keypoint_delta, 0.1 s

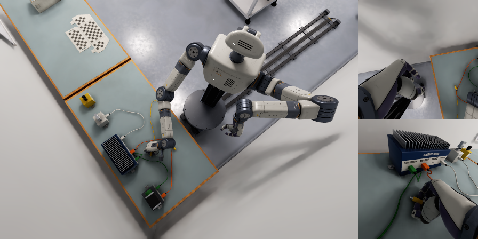R -128 1451 106, -9 94 -33, -97 0 24, 6, tips 18 32 107, 18 62 108, 6 44 74, -10 41 66, -21 39 59. L 298 1044 196, -51 86 3, -72 -45 53, 13, tips 15 -27 124, 15 -67 126, 7 -43 74, -10 -40 66, -21 -39 59. Base. Camera 1450, 5 97 24, 100 -5 0

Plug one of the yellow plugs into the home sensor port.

R500503500496500500504500498t500501500i500495500m500500500r500500501l499500499 L500500500503502498497498503t500501500i500500500m499500500r500500500l500500500 B500500500
